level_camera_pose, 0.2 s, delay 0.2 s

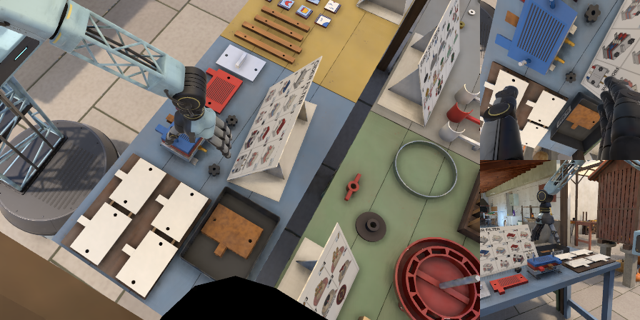R -96 1045 530, 1 100 -1, 100 -1 -8, 152, tips 0 -93 176, 30 90 178, 0 90 178, -30 91 178. Base. Camera 1222, 3 91 41, 100 -3 0
R476761383501600499600499492152t500500500i500500500m500500500r500500500 B500500500

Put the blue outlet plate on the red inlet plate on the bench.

R466772407500600500588500453152r500499500
